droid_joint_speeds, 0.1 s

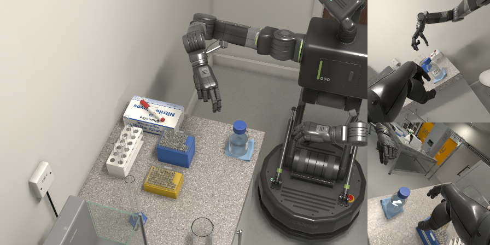R joints 109 97 -72 110 117 -69 -19, 397 -403 217, 22 16 -96, 79 56 27, 76, tips 15 1 125, 23 92 126, 7 92 126, -10 40 66, -21 39 60. L joints 89 34 -79 111 111 -34 -27, 399 -85 120, 0 -51 -86, 0 86 -51, 15, tips 15 -26 124, 15 -68 125, 7 -43 74, -10 -40 66, -22 -39 59. Torso joints 222. Camera 1657 -26 1650, -61 -24 -76, -32 95 -4

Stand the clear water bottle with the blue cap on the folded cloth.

[0.00, 0.00, 0.00, 0.00, 0.00, 0.00, 0.00, 0.21, 0.000, 0.000, 0.000, 0.000, 0.000, 0.000, 0.000, 0.000, 0.000, 0.000, 0.000, 0.000, 0.000, 0.000, 0.000, 0.00, 0.00, 0.00, 0.00, 0.00, 0.00, 0.00, 0.85, 0.000, 0.000, 0.000, 0.000, 0.000, 0.000, 0.000, 0.000, 0.000, 0.000, 0.000, 0.000, 0.000, 0.000, 0.000, 0.000]
